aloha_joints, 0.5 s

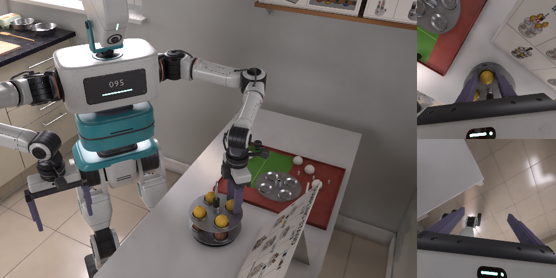R joints 113 55 -116 116 -81 78 -124, 409 -251 938, 0 0 -100, 1 -100 0, 128. L joints 89 44 -96 87 -90 83 124, 519 252 888, 0 0 -100, 99 -16 0, 51. Torso joints 365. Base. Camera 1292 -236 1758, -74 37 -56, 44 90 2
[1.555, 0.765, -1.681, 1.515, -1.575, 1.448, 2.157, 0.40, 1.968, 0.965, -2.026, 2.016, -1.418, 1.367, -2.165, 1.00, 0.365, 0.000, 0.000, 0.000]

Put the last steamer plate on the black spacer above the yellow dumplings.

[1.622, 0.779, -1.672, 1.527, -1.531, 1.506, 2.142, 0.38, 1.951, 0.968, -2.008, 2.017, -1.426, 1.375, -2.163, 1.00, 0.365, 0.000, 0.000, 0.000]
